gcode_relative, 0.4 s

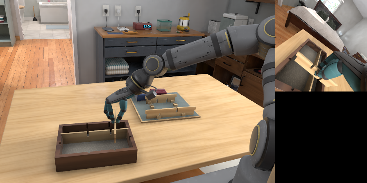R 421 249 101, -3 6 -100, 33 94 5, 0, tips 13 31 105, 17 43 106, 4 45 105. Base. Camera -178 414 503, 84 -33 -43, -34 -94 6

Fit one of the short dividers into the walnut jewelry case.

G91 G1 X-3.5 Y4.3 Z-5.1 A-0.1 B0.0 C1.4 S0.0
